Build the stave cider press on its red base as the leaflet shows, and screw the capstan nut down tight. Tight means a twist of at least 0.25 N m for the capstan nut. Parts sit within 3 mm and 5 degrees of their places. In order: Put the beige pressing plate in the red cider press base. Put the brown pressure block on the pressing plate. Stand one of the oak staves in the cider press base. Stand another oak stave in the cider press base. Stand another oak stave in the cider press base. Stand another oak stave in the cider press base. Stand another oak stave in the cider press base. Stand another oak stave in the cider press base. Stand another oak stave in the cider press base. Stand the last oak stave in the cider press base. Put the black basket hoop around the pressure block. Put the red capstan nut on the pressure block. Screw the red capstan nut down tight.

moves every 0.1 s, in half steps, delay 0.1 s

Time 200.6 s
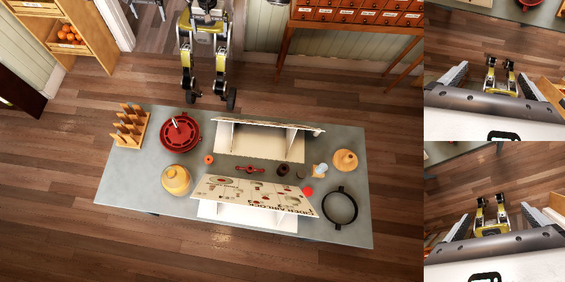C567 R421681466500600500402500521110e360659488 L483681440500600500402500521110e548653457

hold
R500494500 L500494500
R500480500e500482500 L500480500e500482500
R500464500e500464500 L500464500e500464500
R500454500e500456500 L500454500e500456500
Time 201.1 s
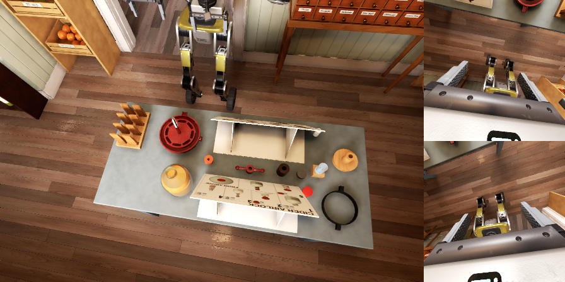C567 R421678466500600500402500521110e361657488 L483678440500600500402500521110e548651457

R500454500e500456500 L500454500e498456501
R500458500e500458500 L500458500e500458500
R500470500e497464500 L500470500e504464499
L500486500
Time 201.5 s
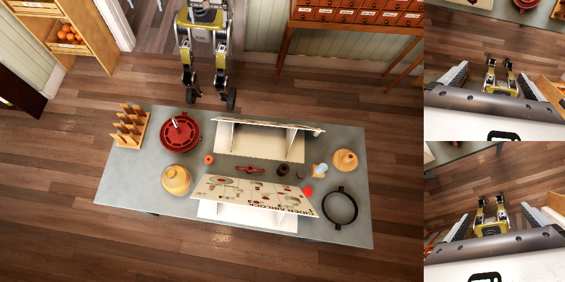C567 R421668466500600500402500521110e361648488 L483668440500600500402500521110e548642457

R500498500
hold
hold
hold
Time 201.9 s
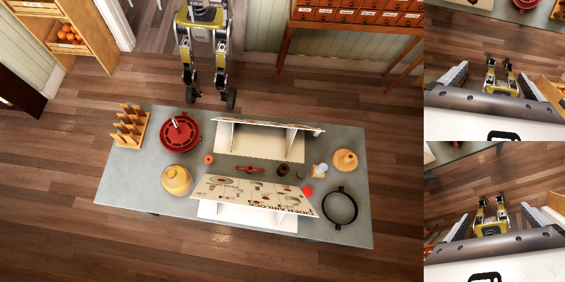C567 R421667466500600500402500521110e360645488 L483667440500600500402500521110e548639457

hold
B501500505
B503500513
B506500523
B508500532
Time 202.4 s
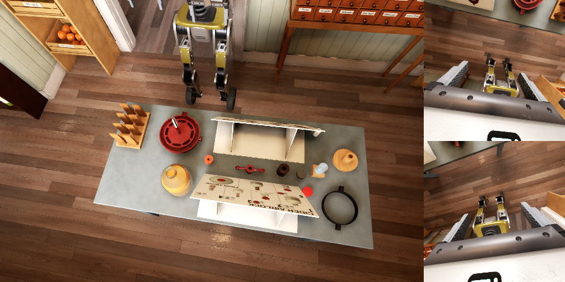C567 R422667465500600500402500519110e361645486 L485667440500600500402500519110e549639458

L502502499 B510500540
R502500499 B512501548
L503500500 B515501556
B516501562
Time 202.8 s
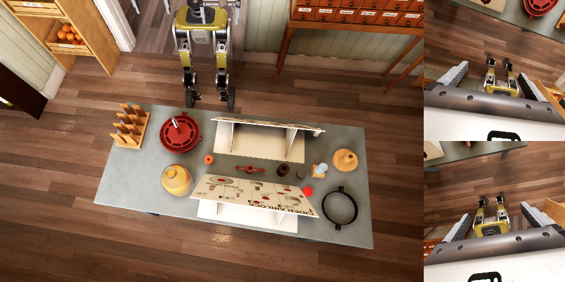C567 R430667456500600500400500508110e368645470 L496667439500600500400500508110e558639464

B517501568
B518501572
B519501576
R502500499 B520502578
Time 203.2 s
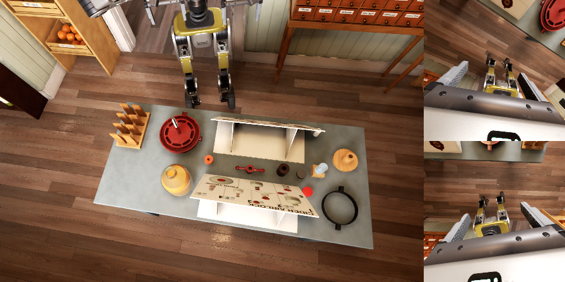C567 R447667444500600500401500487110e383645444 L515667440500600500401500487110e570640478

B520502580
B520501580
B520501579
B519501577
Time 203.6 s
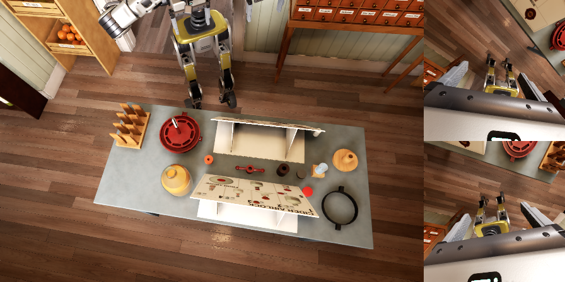C567 R471667433500600500407500464110e408645418 L537667446500600500407500463110e581640496

B518502574
B518502570
B517501565
B515500559
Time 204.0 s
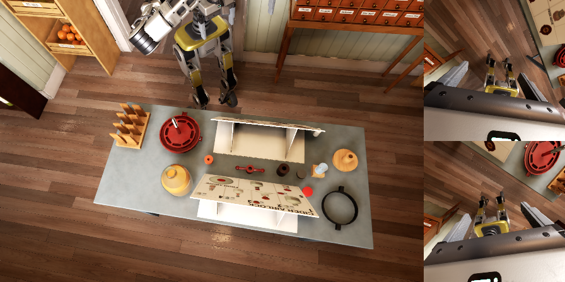C567 R494667429500600500418500443110e436645401 L555667457500600500418500443110e588640516

B513500552
B511501544
R498500501 B509501536
B506500527
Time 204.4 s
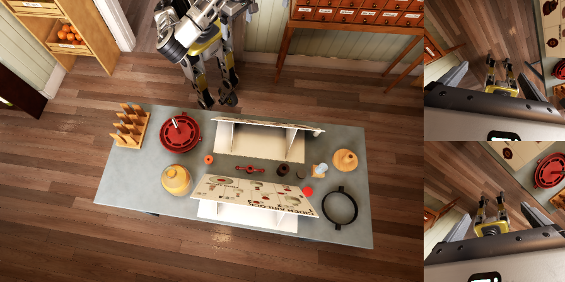C567 R510667430500600500428500431110e459645392 L567667467500600500428500431110e589640530

B504500518
R496500498 L496498498 B502500508
L499500498 B504500498
B512500488
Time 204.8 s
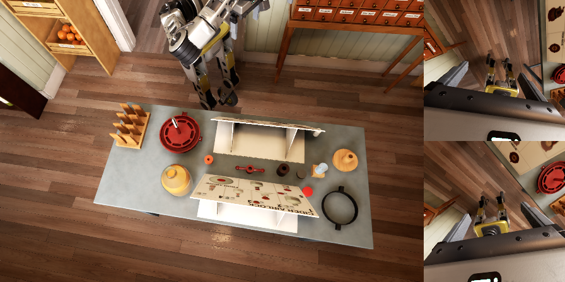C567 R516667431500600500432500427110e467645390 L570667471500600500432500426110e589639535

B524499477
L503502495 B536499467
B545498458
B553498451
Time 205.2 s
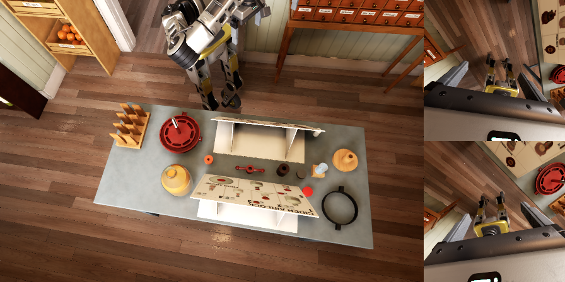C567 R518667422500600500427500431110e466645384 L574667459500600500428500431110e597639521

R499500498 B559497444
B563497440
L499500496 B565496438
B565496438
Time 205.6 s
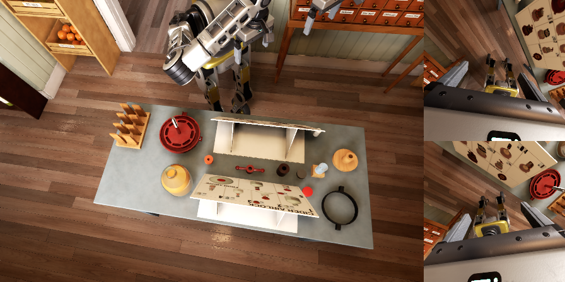C567 R520667397500600500417500444110e463645368 L582667424500600500417500444110e615639482

B563496439
B559497443
B553497449
L500500503 B546498456
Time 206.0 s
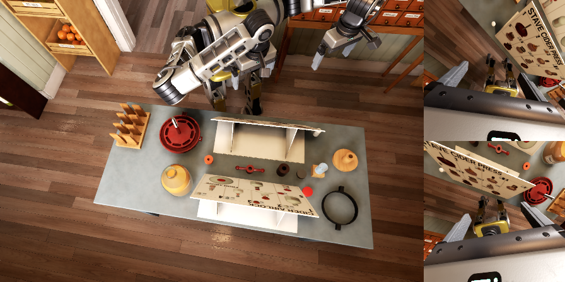C567 R518667369500600500408500460110e456646352 L584667384500600500408500460110e627639436

B537499464
B527499474
B516500485
L501498504
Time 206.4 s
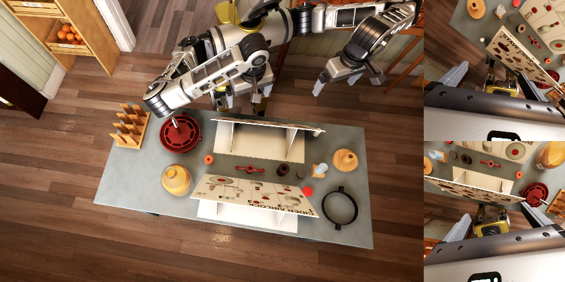C567 R514668353500600500404500471110e451646343 L581667360500600500404500471110e630639407

R501498504
L500500503 B495498505
B491497509
R497500500
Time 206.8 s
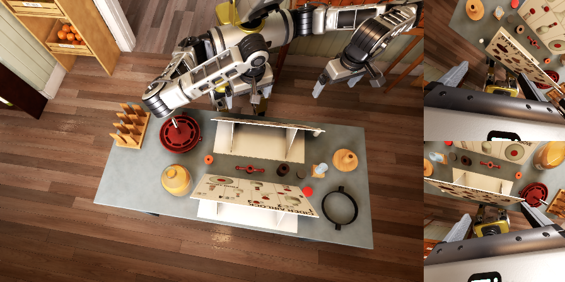C567 R514667353500600500404500471110e451645343 L581667360500600500404500471110e630639406

L500498503
hold
hold
hold
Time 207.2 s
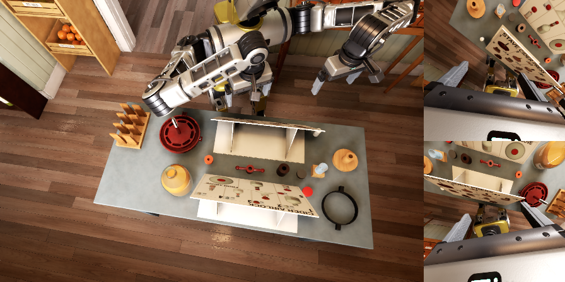C567 R514667354500600500405500470110e451645344 L581667363500600500405500470110e629639409

hold
hold
hold
hold
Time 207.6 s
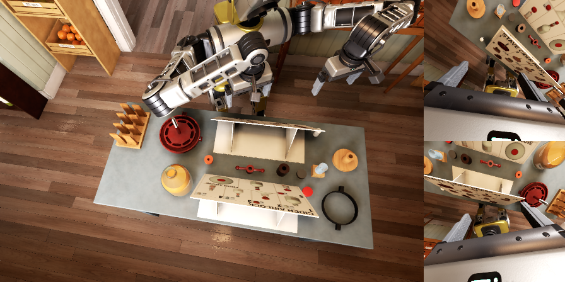C567 R514667354500600500405500470110e451645344 L581667362500600500405500470110e629639409

hold
hold
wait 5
B497500503
B495500505
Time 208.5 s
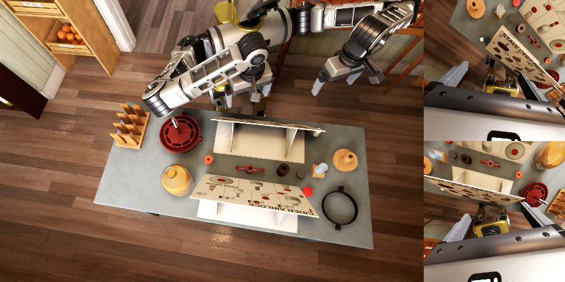C567 R514667354500600500405500470110e451645344 L581667363500600500405500470110e629639409

B494500505
B496500503
R503504495 L507506497499500498500 B502500498
R510510490500498500500e503498500 L519516492496502498500e509498518
